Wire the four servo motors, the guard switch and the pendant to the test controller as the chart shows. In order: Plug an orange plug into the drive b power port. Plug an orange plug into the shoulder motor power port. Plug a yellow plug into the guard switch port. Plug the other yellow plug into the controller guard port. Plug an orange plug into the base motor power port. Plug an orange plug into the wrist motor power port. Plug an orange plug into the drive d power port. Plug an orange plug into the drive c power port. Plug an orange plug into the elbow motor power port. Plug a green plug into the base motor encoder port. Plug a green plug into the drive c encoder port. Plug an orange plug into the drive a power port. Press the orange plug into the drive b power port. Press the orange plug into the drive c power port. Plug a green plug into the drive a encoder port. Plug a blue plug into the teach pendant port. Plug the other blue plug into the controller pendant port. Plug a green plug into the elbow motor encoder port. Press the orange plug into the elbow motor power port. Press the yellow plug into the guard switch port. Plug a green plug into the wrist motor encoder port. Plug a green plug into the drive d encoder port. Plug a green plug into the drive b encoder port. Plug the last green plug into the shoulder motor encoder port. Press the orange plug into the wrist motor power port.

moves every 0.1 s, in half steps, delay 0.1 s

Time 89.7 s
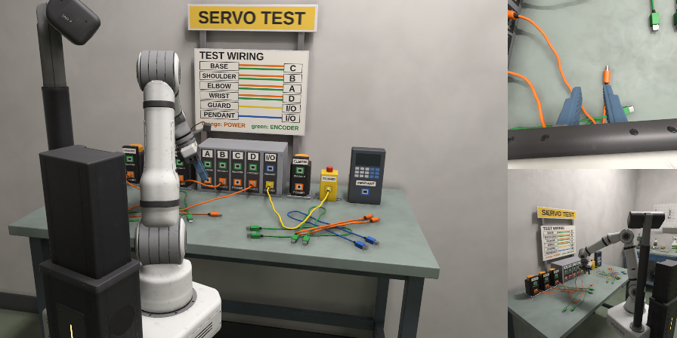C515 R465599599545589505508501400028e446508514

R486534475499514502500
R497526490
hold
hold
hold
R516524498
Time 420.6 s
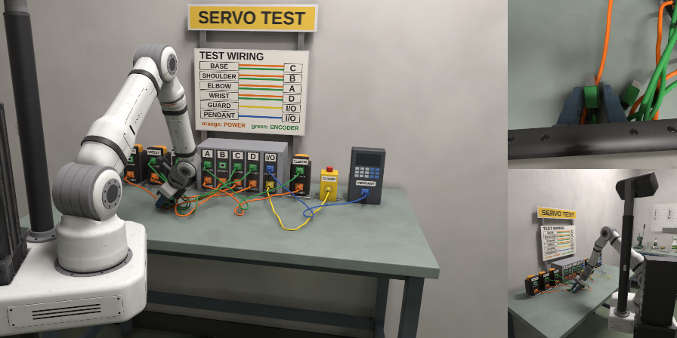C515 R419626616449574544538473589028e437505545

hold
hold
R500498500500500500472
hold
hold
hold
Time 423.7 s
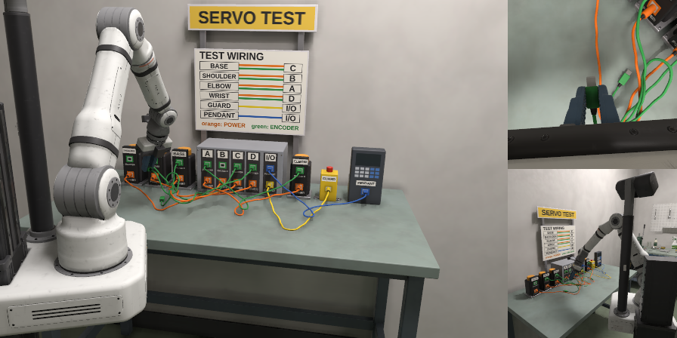C515 R412591615468588534574500568016e422482522

R577458507497558497500
R585478508496560499500
R591492511494562498500
R592494511494564498500
R594494512496560499500
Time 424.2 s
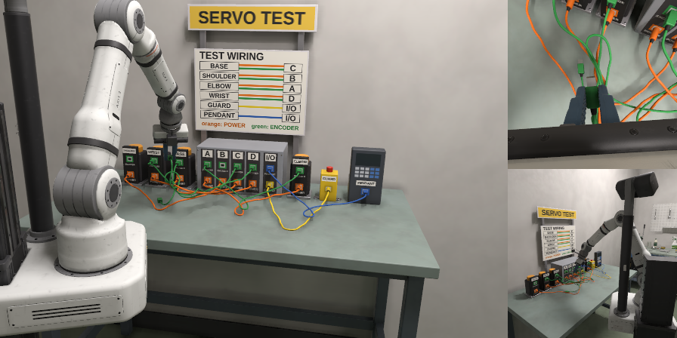C515 R433585618488590542597500526016e424480517

R597496517496556499500
R592506528496546499500
R585514541498536499500
R575526554498520499500
R570532561500508500500
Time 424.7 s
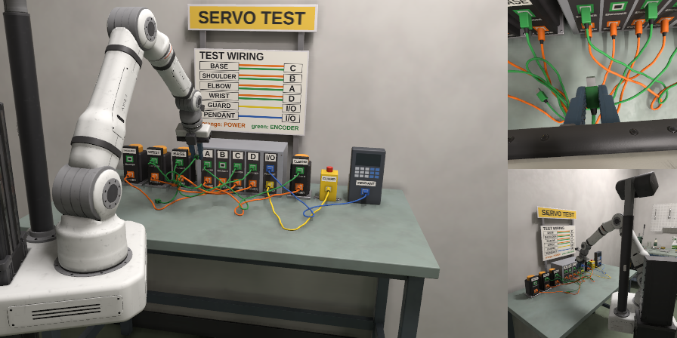C515 R459587627506591540599500484016e431486526

R564538565500502500500
R557538566
R543540560
R527542556
R514538545
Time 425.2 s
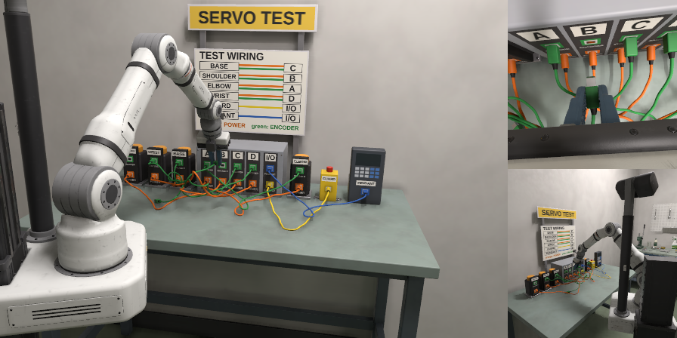C515 R472598643506592540599500483016e439501541

R510530534
R505516519
hold
hold
hold
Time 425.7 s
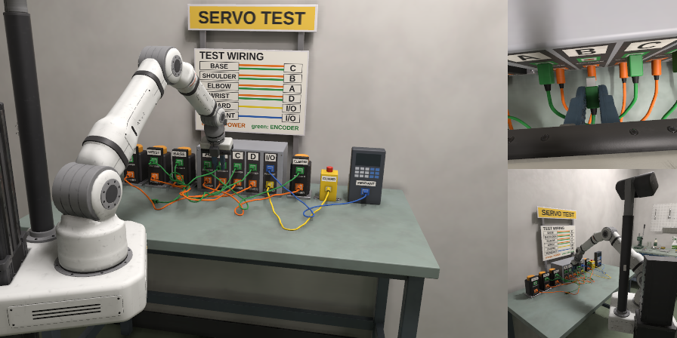C515 R473602648507591540599500483016e441506545

hold
R501500509
R502500516
R503500519
R504500517
R503498514
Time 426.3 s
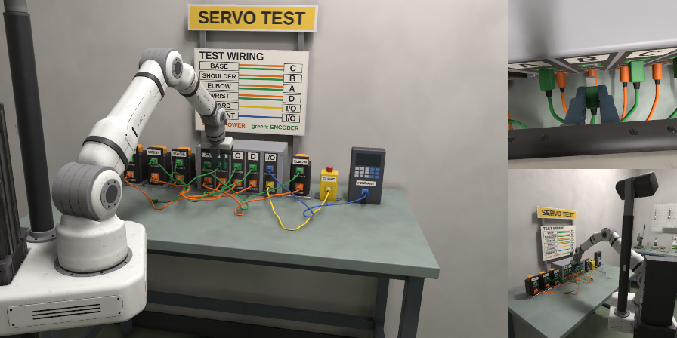C515 R473602650507591540599500483016e441507546

R502500512
R503500514
R503500519
R504500523
R504500523
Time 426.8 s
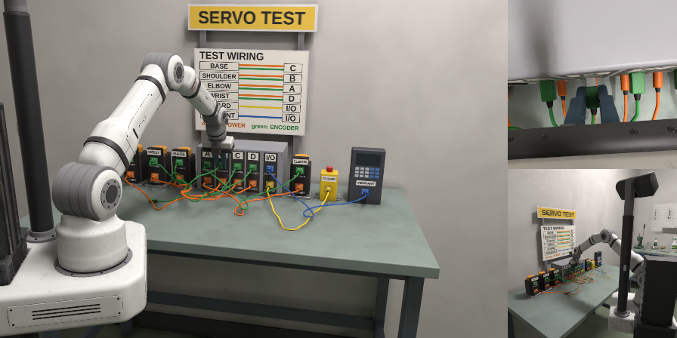C515 R474602654507592540599500483016e441511549

R503496519
hold
R502496505
R500496500
R501496498
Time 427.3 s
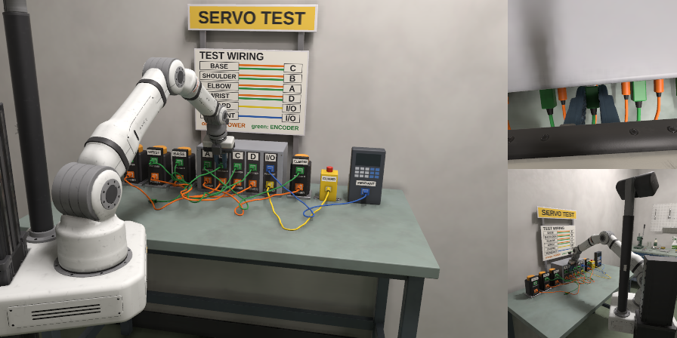C515 R474603656506592539599500484016e442512550

hold
hold
R501496503
R501494507
R503496514
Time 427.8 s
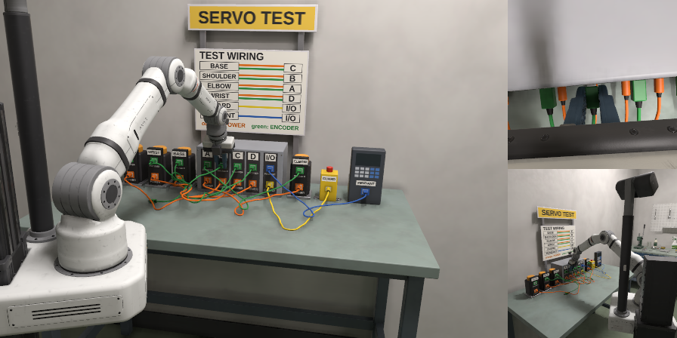C515 R474603656506592540599500483016e442512550

R503496519
R503496519
hold
R500496504
R499494497
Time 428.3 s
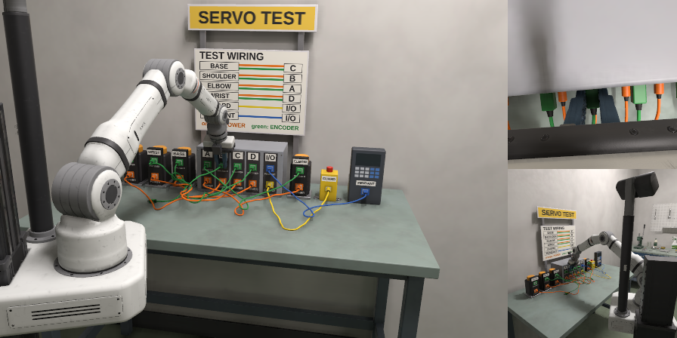C515 R474603656506592538599500484016e442514551

R498494495
hold
hold
R500494496500500500515
R500494496500500500512
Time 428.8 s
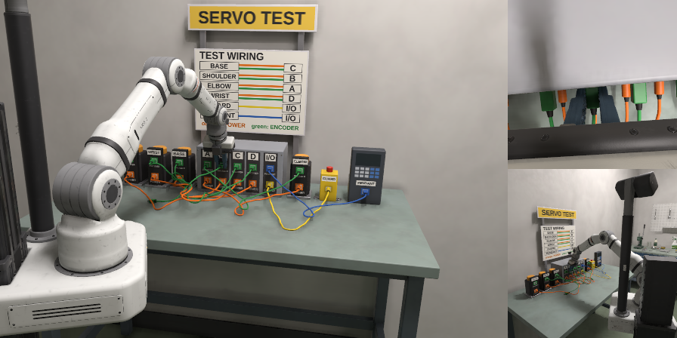C515 R474603656507591540599500483016e442512550

hold
R499502497
R499500497
R498490495
R499480493
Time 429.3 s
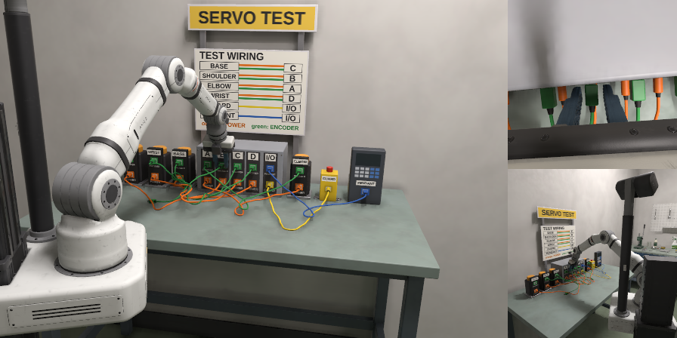C515 R474601655507591540599500483028e441511549

R498472488
R496464483
R487454473500498500500
R476448464500494500500
R457440451500484500500
